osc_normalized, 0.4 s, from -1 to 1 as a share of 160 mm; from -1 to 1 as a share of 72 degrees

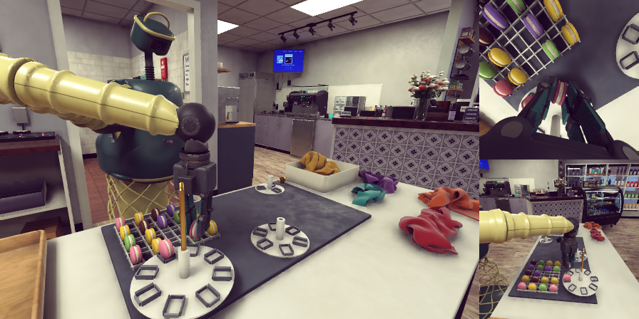R 794 -283 904, -1 0 -100, 89 46 -1, 21. Camera 1190 -568 1180, -66 71 -24, 73 68 2

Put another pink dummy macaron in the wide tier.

[0.233, -0.003, 0.023, 0.000, -0.002, -0.222, 1.00]
